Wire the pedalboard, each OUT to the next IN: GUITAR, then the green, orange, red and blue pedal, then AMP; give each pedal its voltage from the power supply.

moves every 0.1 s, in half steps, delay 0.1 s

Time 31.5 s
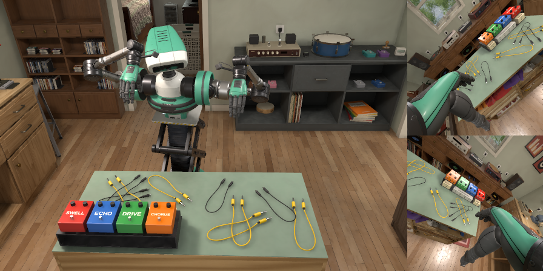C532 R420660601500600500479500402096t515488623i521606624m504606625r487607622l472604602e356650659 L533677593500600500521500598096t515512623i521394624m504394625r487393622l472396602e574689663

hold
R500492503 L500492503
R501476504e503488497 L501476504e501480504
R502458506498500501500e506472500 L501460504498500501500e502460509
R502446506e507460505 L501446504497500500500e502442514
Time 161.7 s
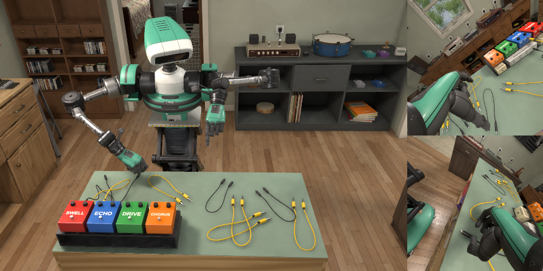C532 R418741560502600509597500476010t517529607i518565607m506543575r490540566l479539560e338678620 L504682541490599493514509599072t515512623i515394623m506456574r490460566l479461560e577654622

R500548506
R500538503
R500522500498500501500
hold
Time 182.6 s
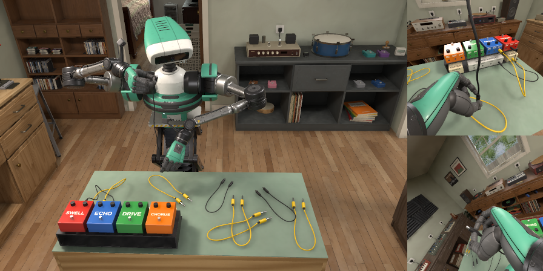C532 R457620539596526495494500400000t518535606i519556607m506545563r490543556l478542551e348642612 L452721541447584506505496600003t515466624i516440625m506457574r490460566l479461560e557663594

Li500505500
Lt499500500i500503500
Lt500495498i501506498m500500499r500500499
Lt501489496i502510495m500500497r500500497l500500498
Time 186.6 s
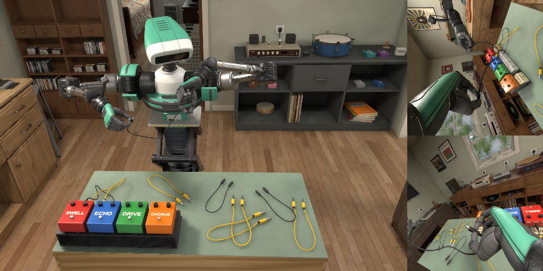C532 R427664539588546495495500400000t519536606i519556607m506545563r490543556l478542551e332661630 L484649538510557418599500512000t515464624i516444625m507455563r490458556l478458551e572645618

hold
hold
hold
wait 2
B501504500
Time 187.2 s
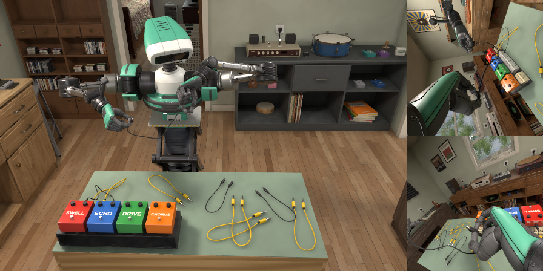C532 R427664539588546495495500400000t519536606i519556607m506545563r490543556l478542551e332661630 L484649538510557419599500512000t515464624i516444625m507455563r490458556l478458551e572645618

B505515501
B509530501
B513542501
B516550501
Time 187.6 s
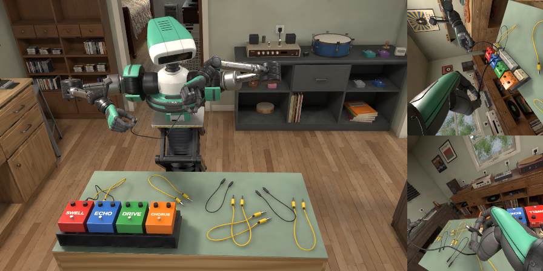C532 R433663536589546495495500400000t519536606i520556607m506545563r490543556l478542551e339661627 L490648536511557419599499512000t515464624i516444625m507455563r490458556l478458551e578645616

B517552502
B515548502
R493498504500500500500 B512538501
B508525500
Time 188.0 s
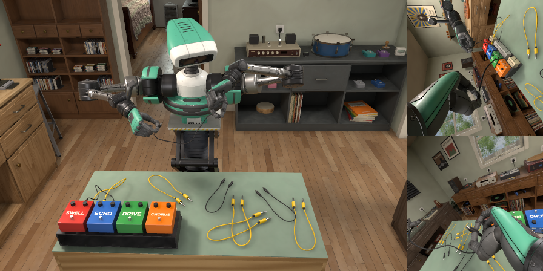C532 R458664527588547496495500400000t519536606i519556607m506545563r490543556l478542551e360661619 L515649527510558419599500513000t515464624i516444625m507455563r490458556l478458551e599645609

hold
hold
hold
R496500501
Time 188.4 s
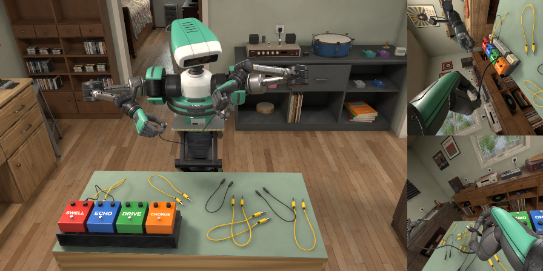C532 R460663526588546496495500400000t519536606i519556607m506545563r490543556l478542551e366661616 L517649526511557419599499513000t515464624i516444625m507455563r490458556l478458551e606645606

hold
hold
hold
hold
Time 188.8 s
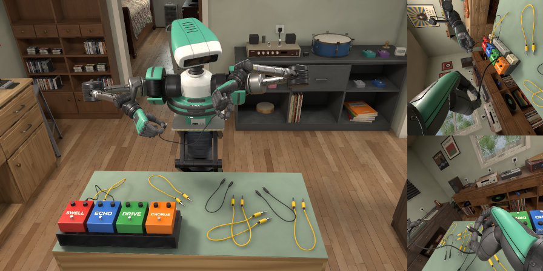C532 R461664526588547496495500400000t519536606i519556607m506545563r490543556l478542551e366661616 L518649526511557419599500513000t515464624i516444625m507455563r490458556l478458551e606645606

hold
hold
hold
R489506499502508506500 L483516499
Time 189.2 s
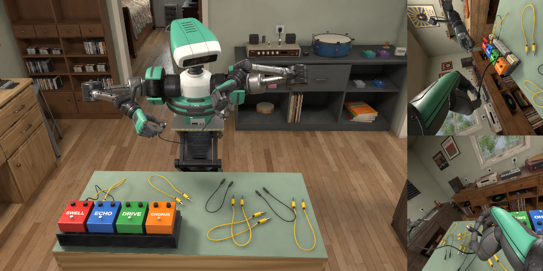C532 R460664526588547496495500400000t519536606i519556607m506545563r490543556l478542551e366661616 L517649526511557419599500513000t515464624i516444625m507455563r490458556l478458551e605645606

R470514499504516515500 L461536497500502500500
R453522498508526522500 L438554495502504499500
R442526497512532527500 L427568494503506500500
R438530495516536528500 L415580493501506502500
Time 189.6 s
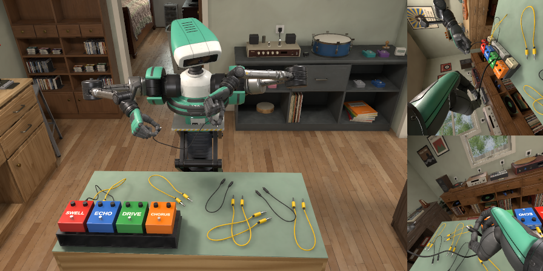C532 R451668525579559484478504403000t519536606i519556607m506545563r490543556l478542551e365660620 L506659525509558419599499510000t515464624i516444625m507455563r490458556l478458551e601644599

R435530492520540530500 L411586491501506502500e449496441
R434530490523540530500 L407588490501506502500e440500436
R433530489525540529500 L407588490500506500500e436510434
R433532489528540526500 L404588489500508500500e426522432
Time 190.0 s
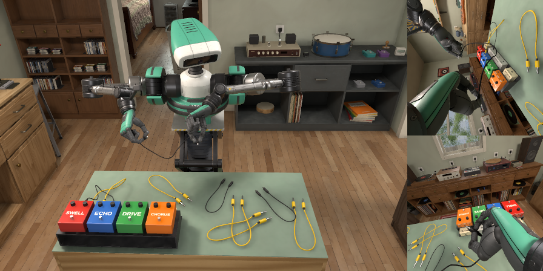C532 R439675523562575476453510412000t519536606i519556607m506545563r490543556l478542551e365658619 L489676523506559420600499507000t515464624i516444625m507455563r490458556l478458551e592643589

R434534490528540524500 L404588489501508502500e422530435
R434536490531540521500 L407588490501506502500
R434540490534542518500 L407588490501506502500
R434536488534540516500e523480462 L404584489501506502500
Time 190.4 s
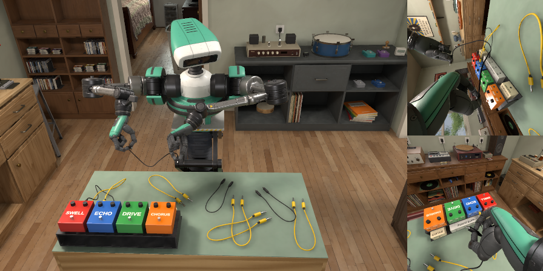C532 R423683521542588478428517433000t519536606i519556607m506545563r490543556l478542551e367655614 L468695521502560420600499502000t515464624i516444625m507455563r490458556l478458551e576649575

R434538488536540514500 L403586491501506502500
R432538487536540509500 L404590489500508500500
R433542486535538504500 L412596486500508500500
R442546478529532504500 L425600477e420564489
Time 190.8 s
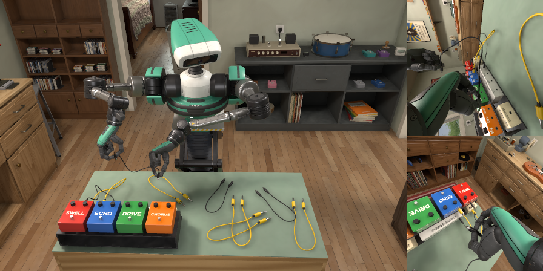C532 R407692518530595493409526466000t519536606i519556607m506545563r490543556l478542551e374653604 L446716518498562421600499497000t515464624i516444625m507455563r490458556l478458551e552665566

R455550472523524502500 L443600473501504502500
R477552470513514502500t500506498i501493496 L467594465
R493548470504504502500e520508475 L489582459
R501538476 L500554460
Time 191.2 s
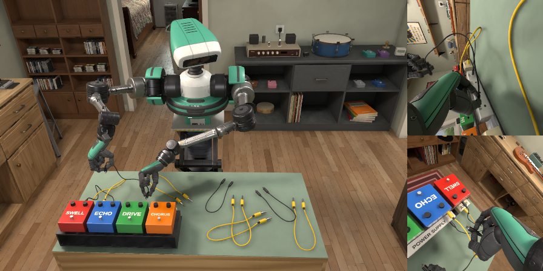C532 R400702513528596500406528480000t518536606i520556607m506545563r490543556l478542551e378654598 L437734512497563422600499495000t515464624i516444625m507455563r490458556l478458551e542674565

R500526484 L503526463
R500514494 L503508476
L501502492
hold
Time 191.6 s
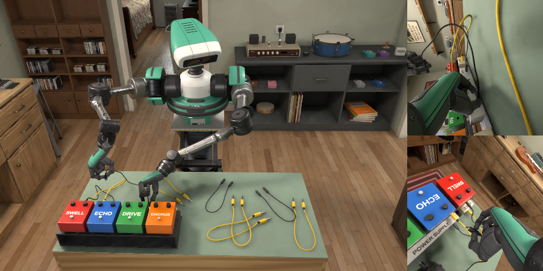C532 R400707510528596500406527480000t518536606i520556607m506545563r490543556l478542551e380656595 L437740506496562422600500495000t515464624i516444625m507455563r490458556l478458551e538679566

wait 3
R500498500 L502500499
R502498499
hold
hold
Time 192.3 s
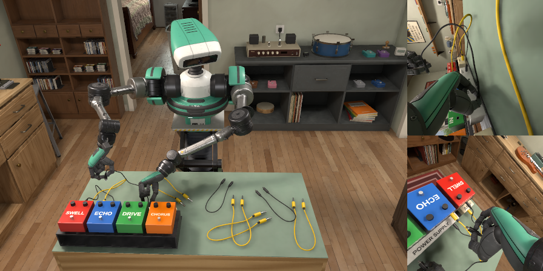C532 R400707510528596500406527480000t518536606i520556607m506545563r490543556l478542551e380656595 L437740506496562422600500495000t515464624i516444625m507455563r490458556l478458551e538680566

hold
L503498497497502500500t503482493i503516493r500499500
L504496492496502501500t503481493i503517493
L504496492496502501500i503518493
L504498492497502500500
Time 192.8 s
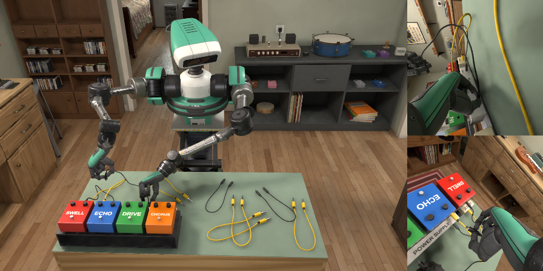C532 R400707510528596500406527480000t518536606i520556607m506545563r490543556l478542551e380656595 L438740505495561421600500494000t515464624i516444625m507455563r490457556l478458551e539680566

L502498490497502500500
L499498490
L498498491
L499498493
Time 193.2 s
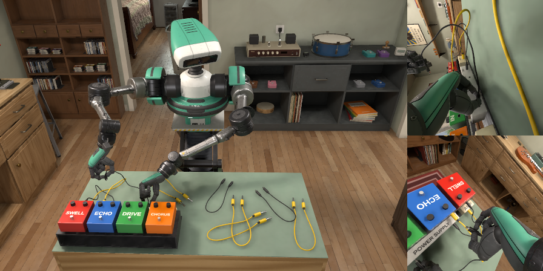C532 R400707510528596500406527480000t518536606i520556607m506545563r490543556l478542551e380656595 L438739503495559420600500493000t515463624i516444625m507455563r490457556l478458551e539680566

L502498493
hold
hold
L502500493498502501500t503480492i504519491
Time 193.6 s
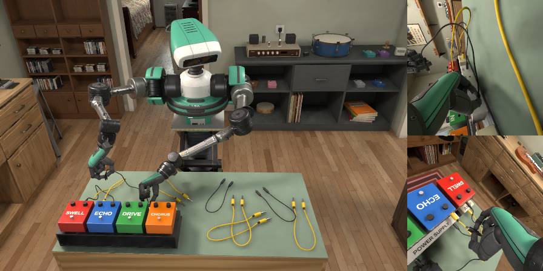C532 R400707510528596500406527480000t518536606i520556607m506545563r490543556l478542551e380656595 L438739502494559420600500493000t516463624i516444625m507455563r490457556l478458551e538680566

L504498489t503479492i504520491
L504500486500502503500i502521491
L502500487500502506500
R500500500 L503500485499500511500
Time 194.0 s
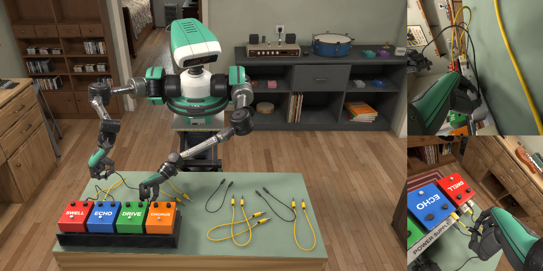C532 R400707510528596500406527480000t518536606i520556607m506545563r490543556l478542551e380656595 L438739501492559420600501491000t516463624i517444625m507455563r490457556l478458551e539680566

L504500483500498516500
L504502483500498516500
L504502486500500513500
hold
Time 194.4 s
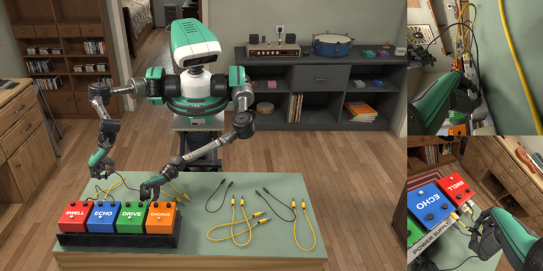C532 R401707510528596500406527480000t518536606i520556607m506545563r490543556l478542551e380656595 L438739500487558420599511491000t517463624i520444626m507455563r490457556l478458551e541686567

hold
hold
Rt501508496i501492494 Lt501490496i499512495
Rt501509496i501491494 L502500490t500499500i500501500
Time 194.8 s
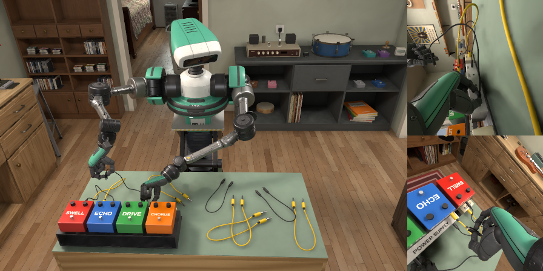C532 R401707510528596500406527480000t518536606i520556607m506545563r490543556l478542551e380656595 L438739500485558420599513491000t517463624i520444626m507455563r490457556l478458551e543688568

Rt501510496i501490494 L502500493t500501500i500499500
L502500496
L501502502t500501500i500500499
Lt500499500i500501500
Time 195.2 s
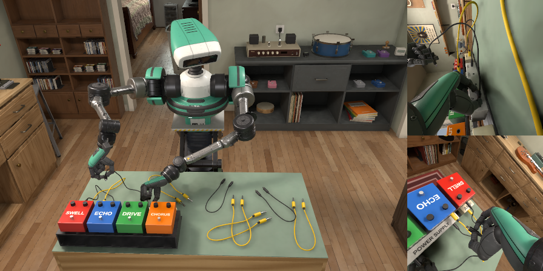C532 R400707510528596500406527480000t519536606i519556608m506545563r490543556l478542551e380656595 L438739499485558420599513491001t517464624i520441626m507455563r490457556l478458551e543688568

Lt500506500i500495500m500500501r500501501l500500501
Lt499509500i499491499m500501505r500502503l500502504
Lt498507500i496491499m500502507r500501503l500501503
Li497496499m500501507r500501506l501502505
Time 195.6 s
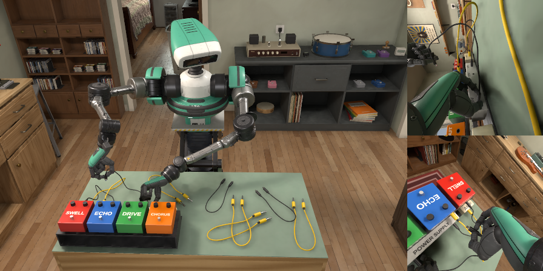C532 R400707510528596500406527480000t519536606i519556608m506545563r490543556l478542551e380656595 L438739499485558420599513491010t517471624i519435626m507456566r490458558l478459553e543688568

Li497500500m500500506r500501505l501500503
L501496504r500500504l500500503
L502480512i499501500r500500502l500500502
L504462517m500500501r500500502
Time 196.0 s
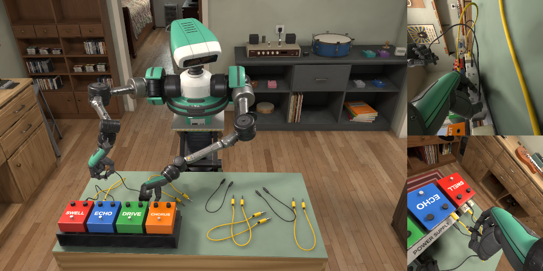C532 R400707510528596500406527480000t519536606i519556608m506545563r490543556l478542551e380656595 L438738500485558420599513491013t515473624i516433625m507457573r490459564l478460557e543688568

R507500499498502501500 L512444521500500503500e528462492
R516504497498504504500 L524432519501500504500l500500501
R536510496496508508500 L552426500506498508500r500501501
R556516492495512512500 L580430480510498512500
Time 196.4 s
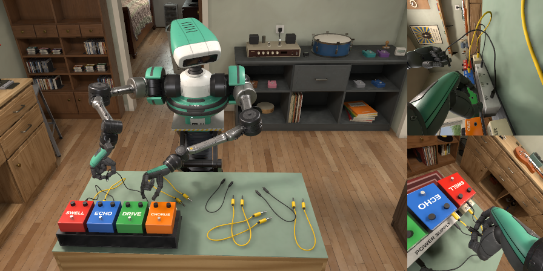C532 R402708509526597498405525482000t519536606i519556608m506545563r490543556l478542551e381655594 L442726504484558420598516491013t515473624i515433625m507457574r490459565l478460559e549681567

R569516489495514515500 L598432467511500517500l501501501
R573518490496516517500 L604438462513500518500
R573520490494518518500 L604440459513498518500
R573522490494518518500e568500453 L601438456510498518500
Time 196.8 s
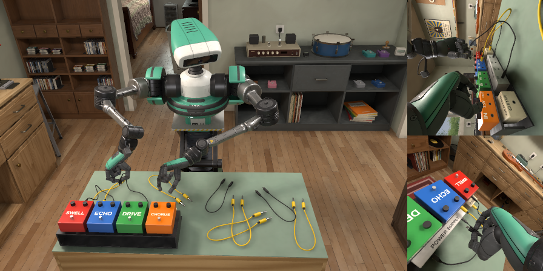C532 R417712507514599493401514491000t519536606i519556608m506545563r490543556l478542551e389656587 L462712497477562425596528494013t515473624i515433625m507457574r490460566l479461560e567670569

R572530489496516517500e573502456 L605442453510500518500
R568540484496514517500 L600452451510500518500
R546556477496510511500 L570480456508498512500
R521564472500506506500 L536514462505498506500
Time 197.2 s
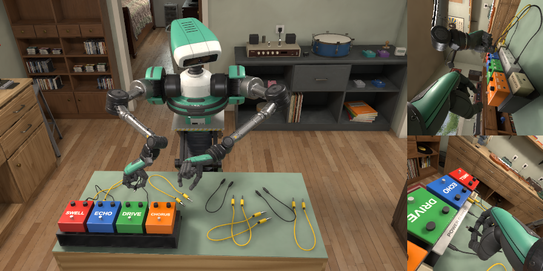C532 R431719504501599488400501502000t519536606i519556608m506545563r490543556l478542551e404657578 L483701488469563429591541497013t515473624i515433625m507457574r490460566l479461560e578656575

R501550467 L509526471501500502500
R497526469 L500522482
R497508481 L499510493
R500500494
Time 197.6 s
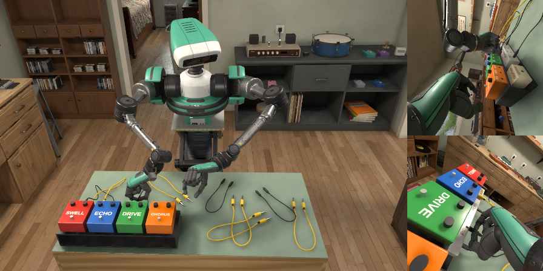C532 R431728497499599489400500505000t519536606i519556608m506545563r490543556l478542551e413664573 L485706482469564430591542498013t515473624i515433625m507457574r490460566l479461560e576657574

Rt500508496i502489493
hold
R500500500497500500500t500510495i502488492
R500498497493496501500t500511494i502487491
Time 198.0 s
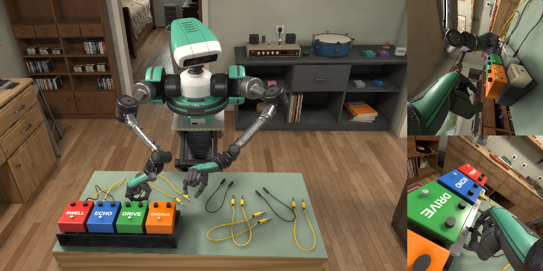C532 R432728497500599488400500504000t518536606i520556608m506545563r490543556l478542551e414664573 L486706482469564430591542498013t515473624i515433625m507457574r490460566l479461560e576657573

R502498496490492501500t500512494
R503498497
hold
hold
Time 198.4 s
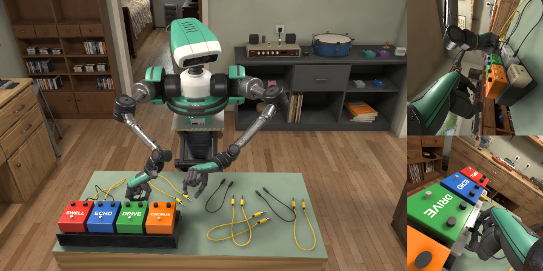C532 R432728496500599483400500501000t518536606i520556608m506545563r490543556l478542551e412664574 L486706482469564430591542498013t515473624i515433625m507457574r490460566l479461560e576657573

L500500500
hold
R497500500503504500500
R497500497506508500500
R499500496
R501500492
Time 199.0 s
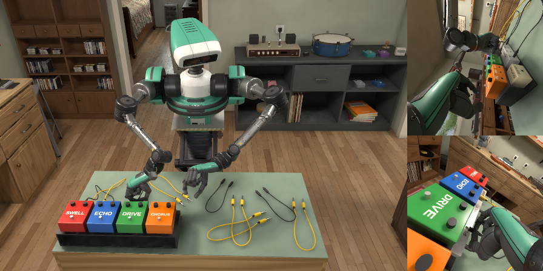C532 R432728496499599485400500504000t518536606i520556608m506545563r490543556l478542551e414665573 L486706482469564430591542498013t515473624i515433625m507457574r490460566l479461560e576657573

R499500490
R499500490
hold
hold
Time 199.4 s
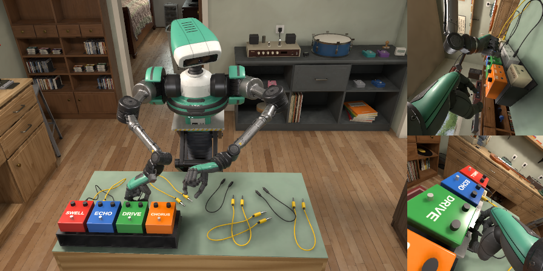C532 R432728494499599486400500504000t518537606i519556608m506545563r490543556l478542551e417665573 L486706483469564430591542498013t515473624i515433625m507457574r490460566l479461560e575657573

hold
R500498494503502500500
R499496490506504500500
R500498484504502499500
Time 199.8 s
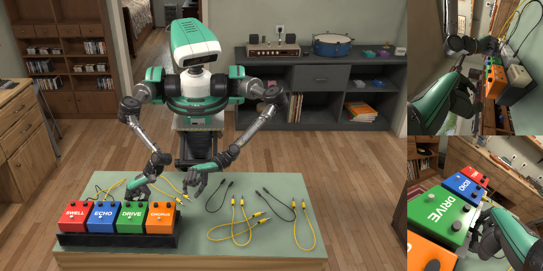C532 R431728493499599488400499506000t517537606i519556608m506545563r490543556l478542551e419666572 L485706483469564430591542498013t515473624i515433625m507457574r490460566l479461560e575657573

R500498482
hold
Rt503511495i502486490
hold
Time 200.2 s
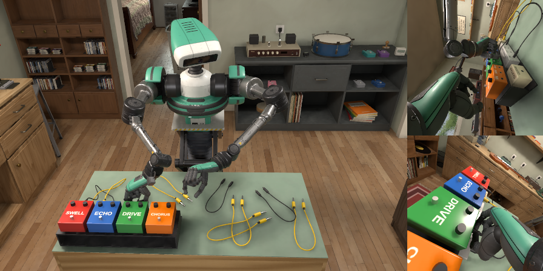C532 R432728492499599489400500506000t516537606i519556608m506545563r490543556l478542551e421667572 L485706483469564430591542498013t515473624i515433625m507457574r490460566l479461560e575657573

hold
Rt502506498i501493496
Rt499500500i500499500
R500500497t500499500i500501500
Ri500500499
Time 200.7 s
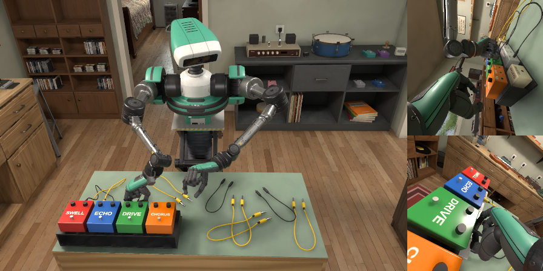C532 R432728491499599488400500506000t515536606i519557608m506545563r490543556l478542551e421667572 L486706483469564430591542498013t515473624i515433625m507457574r490460566l479461560e576657573

R500500503i500500499
hold
Rt500494501i499507500m500500501r500499501l500500501
Rt500489501i498512500m500499505r500497503l500498504
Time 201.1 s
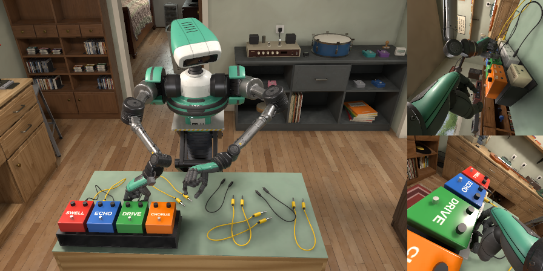C532 R432728491499599488400500506001t516535606i519558608m506545563r490543556l478542551e421666572 L486706482469564430591542498013t515473624i515433625m507457574r490460566l479461560e576657573

R501500502t501490502i498510500m500498507r500498506l500499503
Rt502497500i499503500m500499507r500499506l500499504
Rt501501499m500500506r500500503l500500503
R500496500r500500502l500500503 L501498502
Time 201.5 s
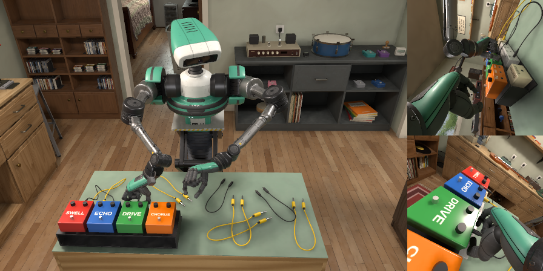C532 R432728492499599489400500506015t517526607i517568608m506543571r490541562l478541555e421666572 L486706482469564430591542498013t515473624i515433625m507457574r490460566l479461560e576657573

R498480501r500500502l501498503 L506494508504494499500
R500460503m500500501l501499503 L513490515509488498500
R501438504r500500502l501499502e494464502 L522486523513482497500
R500420506r500500502 L529482531516478497500
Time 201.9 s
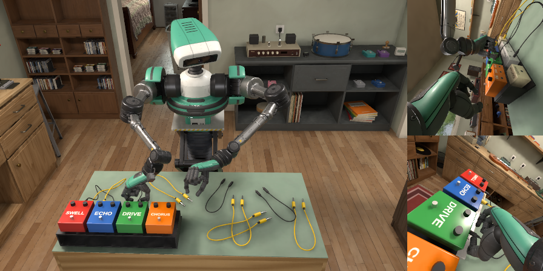C532 R432721492499599488400500506013t517527606i517567608m506543574r490540565l479539559e420662572 L488705485475568431591541507013t515473624i515433625m507457574r490460566l479461560e579654576

R498404510500492500500 L541474539521470497500
R499400517501482502500 L552468545527464498500
R496422532501464502500 L554468548530462498500
R495450546500450503500e410456542 L551472548531462500500e512466524
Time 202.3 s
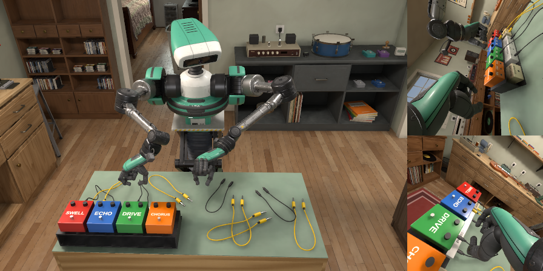C532 R432703494500599488400499496013t517527606i517567608m506543574r490540566l479539560e415654574 L498700493489578439587537532013t515473624i515433625m507457574r490460566l479461560e585649581

R493468553500442503500e407464551 L547474546528462502500e523462536
R494474552503440503500e412476554 L547474546527464504500e528478536
R496474551501440502500e419486556 L548472544525466505500e528488534
R496476551500440503500e423494560 L548476544526466506500
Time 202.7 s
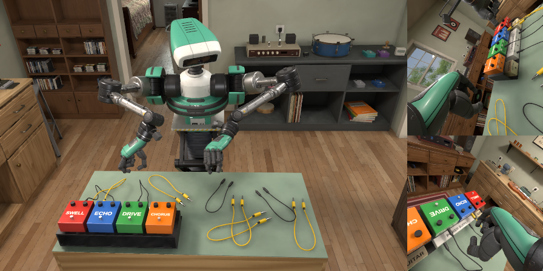C532 R430695507503599489413497450013t517527606i517567608m506543574r490540566l479539560e392647587 L510694505502590457572529563013t515473624i515433625m507457574r490460566l479461560e593642591

R496474551500440503500e427498565 L548472541525466511500
R494476552500442503500e432508565 L548472541525466511500
R494474552498442501500e436512570 L548474541523466512500
R494474552498440501500e442514573 L548476541522466513500
